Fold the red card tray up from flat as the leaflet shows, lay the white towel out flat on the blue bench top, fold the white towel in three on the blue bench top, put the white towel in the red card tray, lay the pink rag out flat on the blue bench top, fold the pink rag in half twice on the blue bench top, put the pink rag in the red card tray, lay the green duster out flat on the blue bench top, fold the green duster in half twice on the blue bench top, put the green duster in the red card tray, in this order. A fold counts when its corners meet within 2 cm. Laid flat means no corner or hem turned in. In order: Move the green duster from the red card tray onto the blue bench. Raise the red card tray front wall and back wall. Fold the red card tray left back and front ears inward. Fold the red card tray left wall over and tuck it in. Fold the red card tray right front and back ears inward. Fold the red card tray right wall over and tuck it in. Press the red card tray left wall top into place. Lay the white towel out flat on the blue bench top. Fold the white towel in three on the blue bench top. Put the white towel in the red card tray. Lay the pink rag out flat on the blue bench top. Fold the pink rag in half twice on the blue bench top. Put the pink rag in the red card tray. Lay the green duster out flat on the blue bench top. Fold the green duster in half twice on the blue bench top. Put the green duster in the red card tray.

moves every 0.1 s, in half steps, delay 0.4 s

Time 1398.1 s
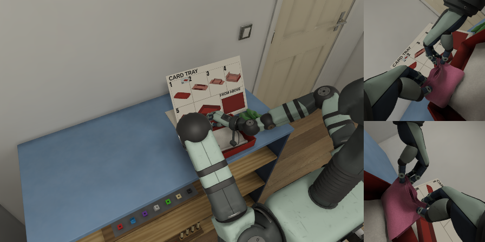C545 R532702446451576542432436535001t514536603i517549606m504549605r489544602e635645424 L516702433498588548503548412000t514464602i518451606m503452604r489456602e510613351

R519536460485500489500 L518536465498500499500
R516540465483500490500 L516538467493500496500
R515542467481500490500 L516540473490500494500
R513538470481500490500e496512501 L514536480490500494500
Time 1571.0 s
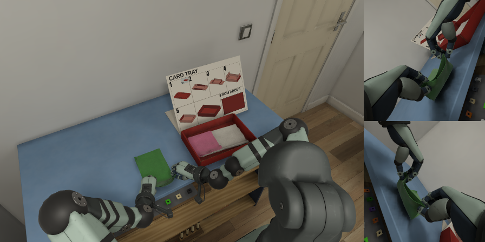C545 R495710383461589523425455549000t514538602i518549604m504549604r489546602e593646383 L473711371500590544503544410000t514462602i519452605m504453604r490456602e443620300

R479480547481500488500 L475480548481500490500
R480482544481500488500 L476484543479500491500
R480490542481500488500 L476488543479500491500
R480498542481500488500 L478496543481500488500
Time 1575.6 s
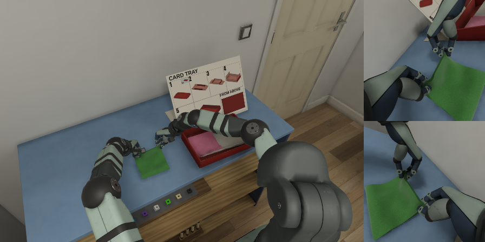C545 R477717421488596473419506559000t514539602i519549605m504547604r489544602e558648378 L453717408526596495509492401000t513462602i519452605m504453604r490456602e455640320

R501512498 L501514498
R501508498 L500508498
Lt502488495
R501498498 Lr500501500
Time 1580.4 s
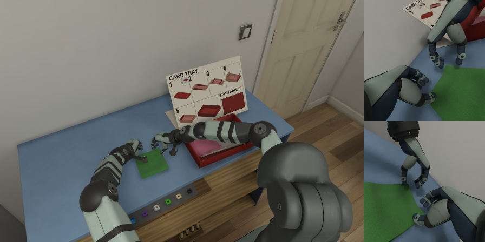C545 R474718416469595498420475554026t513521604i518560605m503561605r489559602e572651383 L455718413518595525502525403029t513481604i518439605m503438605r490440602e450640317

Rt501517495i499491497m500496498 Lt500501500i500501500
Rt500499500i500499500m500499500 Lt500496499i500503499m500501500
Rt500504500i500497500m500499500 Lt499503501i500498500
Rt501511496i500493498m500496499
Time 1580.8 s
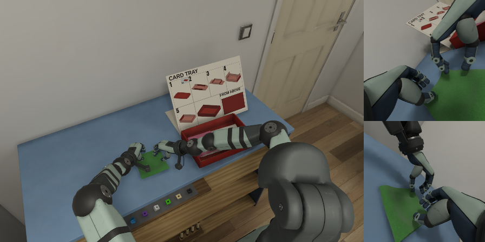C545 R476718409461592505422464551021t513523604i518556605m503557605r489556602e578652384 L457718412517592535500535406019t513476604i518445605m503444605r490444602e448640316

R501506498t500496501i500501500m500501500 L501506498
R501522498i500504501m500500501 L501520498
R501530498 L501528498
R501526498 L501526498
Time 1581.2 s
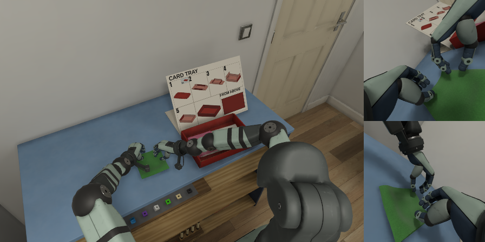C545 R476718409461592504421464551011t513530603i518552604m503555604r489556602e578652384 L457718412518592534500535406018t513475604i518445605m503445605r490444602e448641316

R501516498e496520501 L501518498
R501508498 L501508498
R501504498 L501504498
L500504498t500501500
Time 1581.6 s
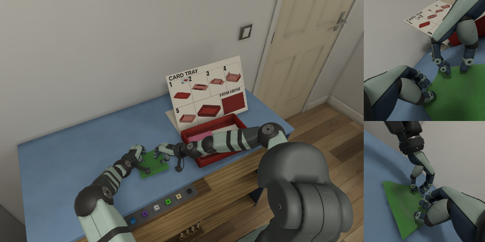C545 R476724409461592504422464551018t513524604i518555605m503555605r489556602e577655384 L457724412518592534499535406019t513476604i518444605m503445605r490444602e448645317

Rt500499501 L500504498
hold
R500502498t500498501
Lt500503500
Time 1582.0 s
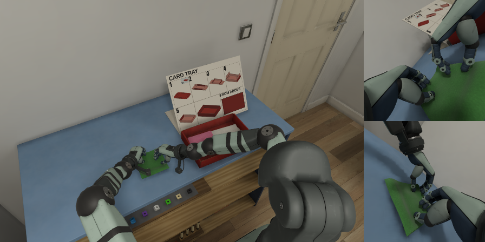C545 R476725409461592504422464551018t513525604i518555605m503555605r489556602e577657384 L457725412518592534500535406018t513475604i518444605m503445605r490444602e448646317

Rt499497501
Lt499503501
R503504497 L503504489t499503501
R505504497t500496500 L505504480
R507504496 L508502475t500505501e489496490
R507502494 L510502473
R507502494t499494501 L510502473t500506501
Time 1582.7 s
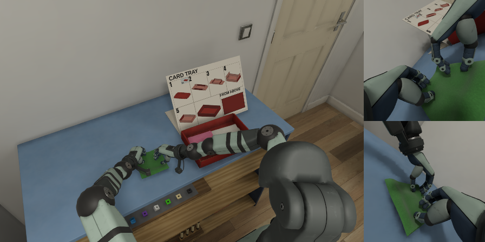C545 R476725409461592504422464551018t512525605i518555605m503555605r489556602e577656384 L457725412518592534500535406018t513475604i518444605m503445605r490444602e448645317

R507502496 L508504473t500507501
R507502496t499494501 L510504475t500507501
R507500494 L510502475t500507502
R505502495t499494501 L510502475t500507502
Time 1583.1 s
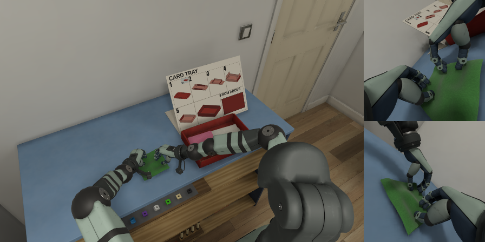C545 R477725408461592504421464551017t513525604i518555605m503555605r489556602e578657384 L459725407518592535500535406017t512474604i518444605m503445605r490444602e446643315

R503502495t499494501 L510504475t500507502
R502504493 L510504475
R502504493 L508506475t500507501
R502504493 L510506475
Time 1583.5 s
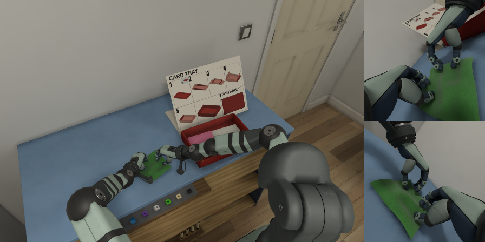C545 R478725408461592504422464551019t513524604i518555605m503555605r489556602e579656384 L461725402518592535500535406018t512476604i518444605m503445605r490444602e445640313

R502502493 L512506474
R502502493t500494502 L513506476t500508501
R502504493 L513506476
R500504492 L513506476
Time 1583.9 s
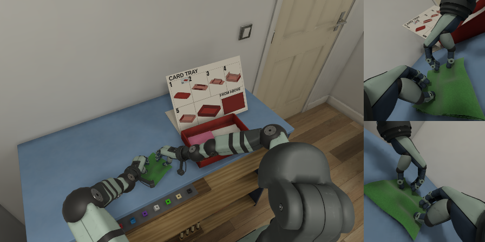C545 R478725407461592504422464551019t512524604i518555605m503555605r489556602e579656384 L463725398518592535500535407018t512476605i518444605m503445605r490444602e444638311

R500506490 L513504476t500509501
L510504483
Rt500493500
hold
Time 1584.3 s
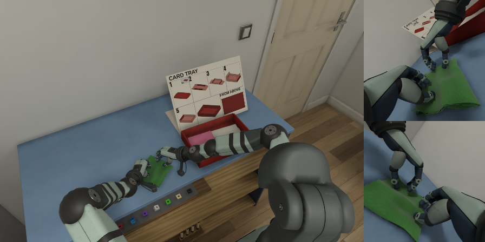C545 R478725406461592504422464551019t512524605i518555605m503555605r489556602e579656384 L465725393518592535500535406018t513476605i518444605m503445605r490444602e443636310

hold
R500504494 L505506488
R500504492t501493501 L512508481
R500504492 L513508476
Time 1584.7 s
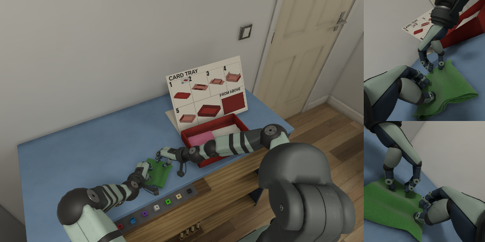C545 R478725405461592504422464551019t512524604i518555605m503555605r489556602e579656384 L467724391518592535500535406020t512477605i518444605m503445605r490444602e443635310

R501504489t501494501 L514508474t501507500
R499504488 L515508476
R500506490 L515508478t501507501
R500506490 L516506480
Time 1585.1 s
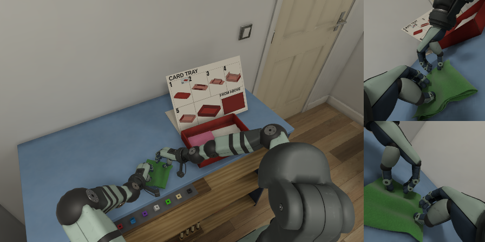C545 R478725404461592504422464551020t512523604i518555605m503555605r489556602e579656384 L468725389518592535500536407020t512477605i518444605m503445605r490444602e443634309

R499506488t500495501 L516504480
R497504488 L516504480t500508502
R497504488 L516504480
R499504488 L514504482
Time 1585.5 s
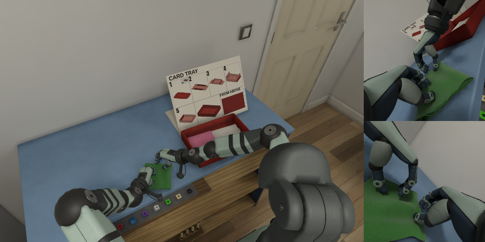C545 R477725403461592505422464551020t513523604i518555605m503555605r489556602e579656384 L471725385518592535500535406019t513476604i518444605m503445605r490444602e443633308

R499504486 L514504480
R499504486t501496501 L516504482
R496504484 L514504482
R497504486 L516504483
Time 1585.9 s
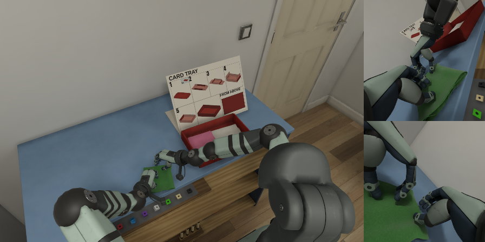C545 R477725401461592504422464551020t512522604i518555605m503555605r489556602e578656384 L474725381517592535500535406019t513477604i518444605m503445605r490444602e443632308

R499504486 L515506484
R500504490 L512506489
hold
hold
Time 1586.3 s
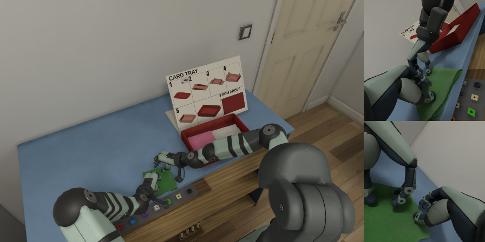C545 R476725398461592504422464551020t513523604i518555605m503555605r489556602e578655384 L477725378518592535500535406020t513477605i518444605m503445605r490444602e443632308

L501506496
R501502496t500496501 L501502496
R501486498 L503488495e494494493
R503468495502500500500t501494501i500502500m500502500r500502500 L502474493500500502500t501509501i500498500m500497500r500498500
R519464479506502500500t500497500m500503500r500503500 L498470484503498505500t500504500
R542470461511504501500t500501499m500502500r500502500e537486501 L496476474506496509500t500497499m500498500
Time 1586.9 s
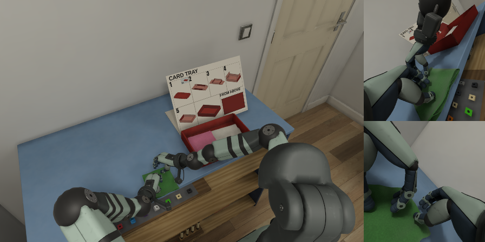C545 R476725398461592504422464551020t513523604i518555605m503555605r489556602e577655384 L478725377518592535500535406020t512477605i518444605m503445605r490444602e443631308

R554474451513504501500t500500499i500504500m500504500r500504500 L492480469507494511500t500498499i500496500m500496500r500496500
R554478451513504501500t500501499i500502500m500501500r500501500 L490482469507492511500t500497499i500498500m500498500r500498500
R551490450512504499500t500497500i500504500m500504500r500504500 L486490468507492511500t500502499i500495500m500495500r500495500
R551504448512504499500t500499500i500501500m500501500r500501500 L485504465507494511500t500501500i500498500m500498500r500498500
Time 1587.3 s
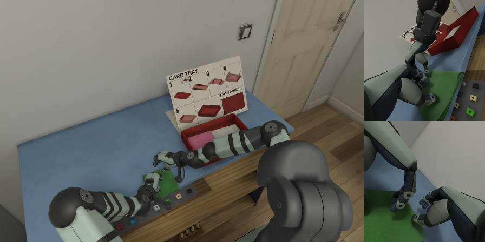C545 R479719395461592507422463550026t513518605i518557605m503557605r489558602e582651384 L478720375515592536500536407029t513485606i518443605m503442605r490442602e442627304

R552510446512504499500t500496500i500505500m500505500r500505500e531524500 L486510462509494510500t500504500i500495500m500496500r500495500
R551514448513504501500t500496500m500504500r500504500 L487512464507494511500t500504500m500497500
R531522467 L494518477506496507500
R513530486503502503500 L501524487504498501500
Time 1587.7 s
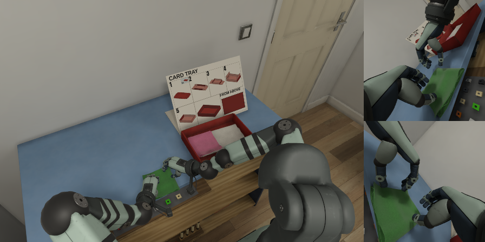C545 R490716384461591517424458549029t513518604i518560605m503560605r489561602e590649384 L475717369505591541501541409031t513482604i518439605m503439605r490439602e440627301

R503526497 L499522494
R500516498 L498514499502500500500
R499510496 L501508498
R500508498 L503506495
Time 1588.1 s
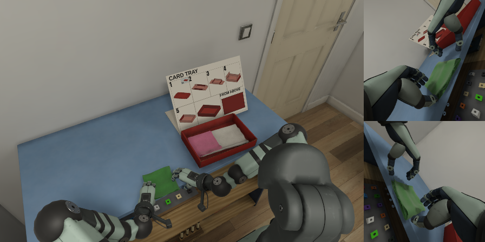C545 R499720376461589525425454548037t513515604i518564605m503565605r489565602e594658384 L473721363498589546502546411038t513486604i518435605m503435605r490435602e435636301

R501506498
R501502498 L501502498
hold
hold
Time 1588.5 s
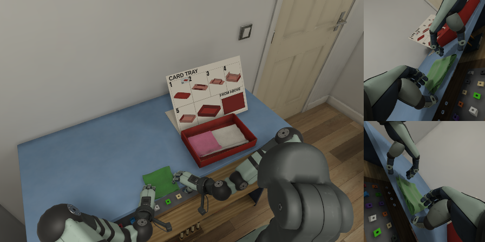C545 R499723376461588525426453548038t513514604i518565605m503565605r489565602e593660384 L473724363499589546503546411039t513486604i518435605m503435605r490435602e434640301

hold
hold
R500500498
hold
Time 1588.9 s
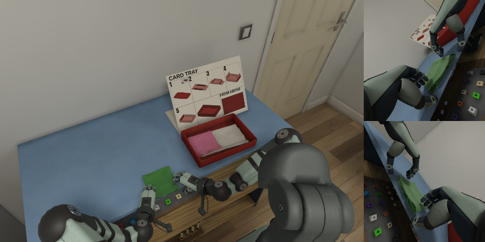C545 R499724376460588525426453548038t513514604i518565605m503565605r489565602e593661384 L473724362499589546503546411039t513486604i518435605m503435605r490435602e434640302

hold
R502500500
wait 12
R500510498i500499500m500499500 L502510500t500499500i500501500m500501500r500501500
R500522498502500500500t500503500i500498500m500498500r500498500 L502520500t500498500m500502500
R498522500i500499500m500499500r500497500 L500520502t500499500i500500501m501500500r500503500
R497514503t500509499i500496499m500498499r500494500 L501514504t500494500i500502500m500501500r500505500
R498508500t500502500i500497500m500497500r500498500 L501508504t500499500i500501500m500501500r500501500
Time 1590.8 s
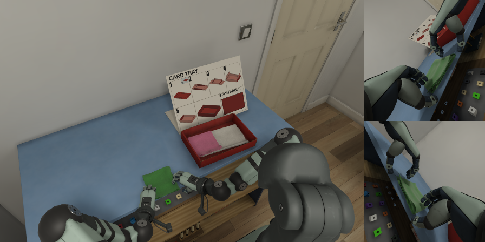C545 R498724376460588525426453548038t513514604i518565605m503565605r489565602e593661384 L473724363499589546503546411039t513486604i518435605m503435605r490435602e434641302

R498504499t500504500i500496500m500495500r500496500 L500504502t500496500i500504500m500505500r500503500
R498504500 L500502502t500496500i500505500r500503500
Rt500503500i500496500m500495500r500496500 L500500502m500505500r500505500
R500504498t500499500i500500501m500499500r500497500 L502500500t500496500i500505500m500505500
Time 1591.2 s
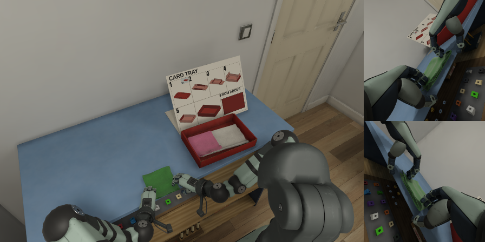C545 R498728377461588526426453548030t513519604i518562605m503563605r489561602e591664384 L473728364499589546503546411034t513483604i518436605m504436605r490438602e435644304

R501502496t500505499i500497500m500498500r500496500 L505502497t500498500i500502500m500501500r500505500
R501502496t499500500i500499500r500498500 L505502497t500492498i500506499m500503499r500504500
R501502496t500503500i500495499m500495500r500497500 L505500495t499499500i500503500m500503500r500502500
R500502494t500502501i500494500m500495500 L505500495t499497500i500505500m500505500r500501500
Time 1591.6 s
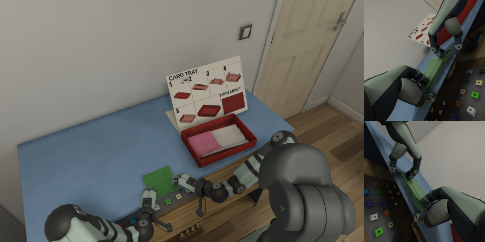C545 R497728377460588526426452548025t513521604i518559605m503559605r489558602e590664384 L473728365499588547503547412026t513479604i518440605m504440605r490442602e435644304

R502502491t500503500m500495500r500497500 L505500495i500505500r500502500
R502502493t500503500i500495500m500495500 L505500495t500498501m500505500
R503502495t500504499i500496499m500497499r500496500 L502500493t501496499i500505499m500502499r500504500
Rt501511497i500492498m500495499r500496500 Lt501488496i499509497m500505498r500505500
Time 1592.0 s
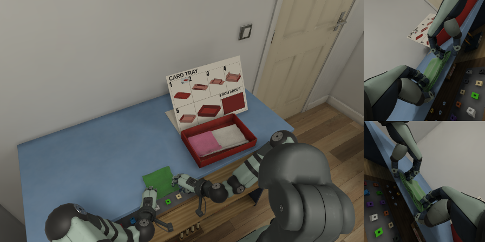C545 R497728377460588526426453548022t513523604i518558605m503557605r489554602e590664384 L474728364499588547503547412020t513475604i518443605m503442605r490446602e435644304

Rt502518494i500488496m500493497 Lt502481493i499513496m500507498
Rt502517494
Rr500498500 Lt501490496
R503504497t501507497m501496499 Lt501492497r500502500
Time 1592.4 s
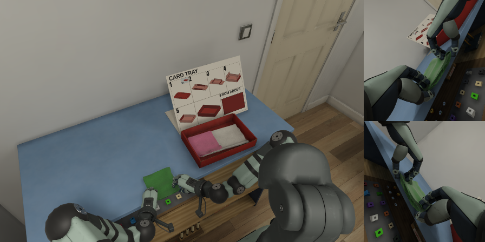C545 R497728376460588526426453548015t513527604i518554606m503554605r489551602e590664384 L474728364499588547503547412014t513473604i518447606m503445605r490449602e435644304

Rt500505498i499493498 Lt500494498i500508497
R503504497t501509497i499490497m501495499 Lt501493498i500509497
R503504495t501509496r500499500 L501502496m500504499r500501500
R503504495t501510496i499489497m500494498 L503500495t501490496i500511497m500505499r500501500
R503504495t501511495r500499500 Lt501489495i499512496
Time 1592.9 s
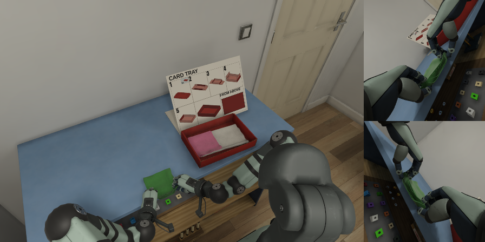C545 R497727376460588526426452548002t514536602i518552605m503551605r489547602e590664384 L474728364499588547503547412002t514464602i517450605m503449605r490453602e435644304

R503502495i499489496r500499500 L503500495m501506498r500502500
R502502493m500494498r500499500 L505500495t501488495
hold
R503502495r500499500 L503500497i500512496m500505498
Rm501494498 L503498497
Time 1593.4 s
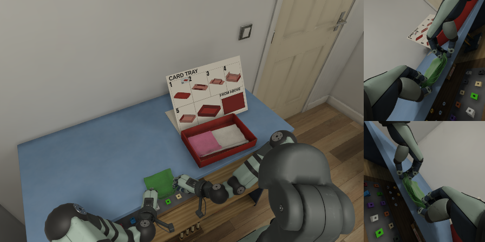C545 R497727376460588526426452548001t514537602i518550605m503551605r489546602e590663384 L474727364499588547503547412001t514464602i518451605m503450605r490454602e435644304

R501500496i499489496
Rt501512495 L501498498t501487494i499512495m500505498r500501500
R501498498 L501498498
L501498498
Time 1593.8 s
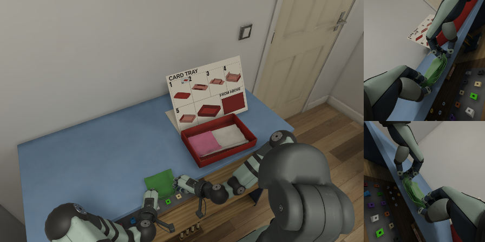C545 R497727375460588526426453548000t514537602i518550605m503550605r489545602e589663384 L475727363499589546503546412000t514464602i518451605m504451605r490456602e436643304

Rr500499500
Rm500495498
hold
hold
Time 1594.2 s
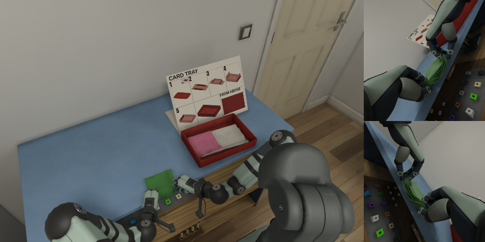C545 R497727375461588526426453548000t514537602i518550605m504548605r489545602e589663384 L475727363499589546502546411000t514464602i518452605m503452604r490457602e436643304

hold
hold
L502502500
hold
L500500498
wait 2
R500482500 L501480498
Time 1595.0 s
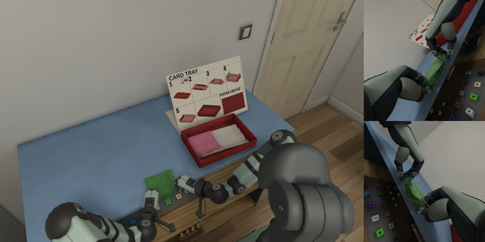C545 R497727375461588526426453548000t514537602i518550605m503548605r489544602e589663384 L475727364499589546502546411000t514464602i517452605m503452604r490457602e436643305

R499462502 L500460500
R498448507 L496446507
R495444512e516456498 L491442515
R486442520 L486442520
R482438527 L484440525
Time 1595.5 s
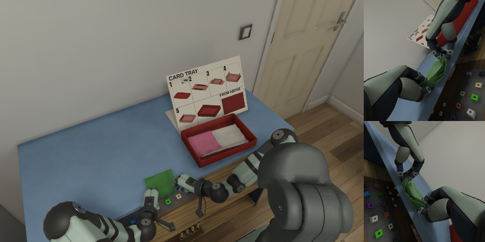C545 R496723376461588526426453548000t514537602i518550605m503548605r489544602e591659384 L475723364499589546502546411000t514464602i517452605m503452604r490457602e436638303

R480436534 L482440533
R477434539 L479438540
R478432543 L479434540
R480430544 L479430540e520458481
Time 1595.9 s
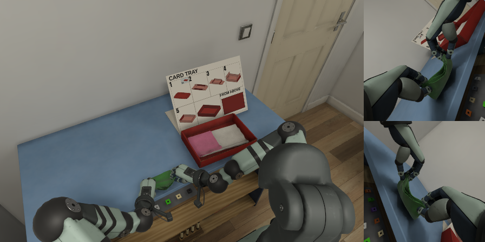C545 R494710380460588526426453547000t514537602i518550605m503548605r489544602e592649383 L472710369499588547502547412000t514464602i517452605m503452604r490457602e440622298

R484432541e502470493 L481428538
R485436537 L482430533
R487446530 L484444527
R488454519 L489458521
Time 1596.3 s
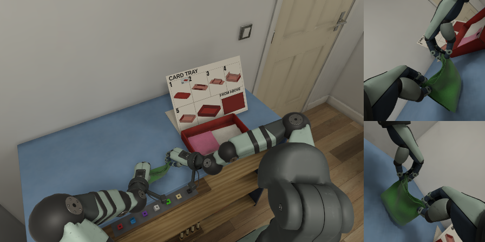C545 R489696390461588526426453548000t514537602i518550605m503548605r489544602e592638381 L468696378499589546502546411000t514464602i517452605m503452604r490457602e446611293

R494474510 L495476512
hold
hold
hold
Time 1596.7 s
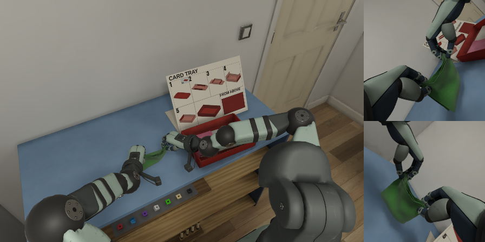C545 R486684397461588526426453548000t514537602i518550605m503548605r489544602e591633380 L464684385499589546503546411000t514464602i517452605m503452604r490457602e449605289

hold
hold
hold
hold
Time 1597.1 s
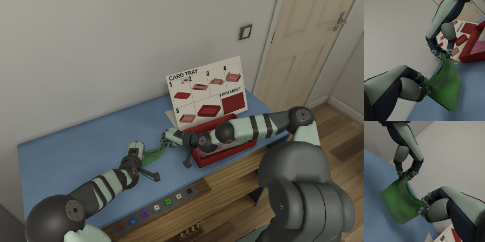C545 R485683397461588526426453548000t514537602i518550605m503548605r489544602e591632380 L464683385499589546503546411000t514464602i517452605m503452604r490457602e449605289

hold
hold
L500498498
hold
R501498498
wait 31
B500499500
B501493500
B503484499
B504475499
B505466498
B506458497
